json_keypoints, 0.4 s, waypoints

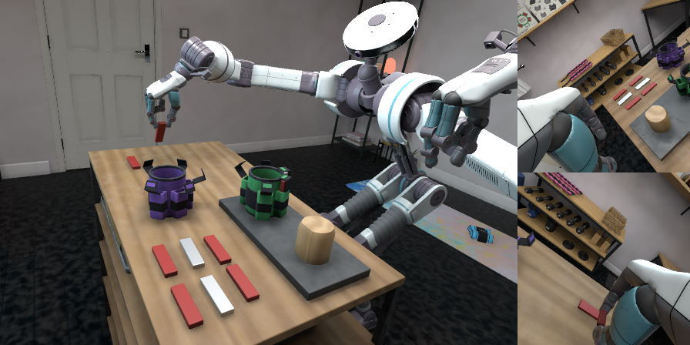R 895 -68 152, 3 -11 -99, 99 16 1, 9, tips 22 37 153, 24 77 155, 9 55 79. L 499 671 304, 0 0 -100, -100 0 0, 19, tips 22 -31 153, 22 -86 155, 8 -54 93. Camera 980 1054 463, -34 -86 -39, -94 33 10
{"right": {"points": [892.0, -55.2, 271.1, 881.0, -70.4, 151.7, 909.6, -65.7, 152.0], "thumb": [21.6, 36.6, 152.5], "index": [23.8, 76.6, 154.5], "middle": [8.6, 55.3, 79.3]}, "left": {"points": [498.7, 670.7, 423.7, 479.2, 670.5, 303.7, 518.1, 670.6, 303.7], "thumb": [21.6, -30.6, 153.5], "index": [22.4, -85.7, 155.0], "middle": [8.2, -54.0, 92.9]}}

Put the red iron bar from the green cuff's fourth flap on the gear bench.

{"right": {"points": [922.5, -86.4, 221.0, 916.6, -101.9, 101.7, 936.3, -98.6, 102.0], "thumb": [24.7, 58.3, 145.6], "index": [27.5, 54.5, 146.5], "middle": [8.5, 55.4, 79.3]}, "left": {"points": [497.6, 669.9, 423.8, 478.6, 670.5, 303.8, 517.7, 670.7, 303.9], "thumb": [21.7, -30.3, 153.6], "index": [22.2, -85.5, 155.0], "middle": [8.0, -54.3, 93.0]}}
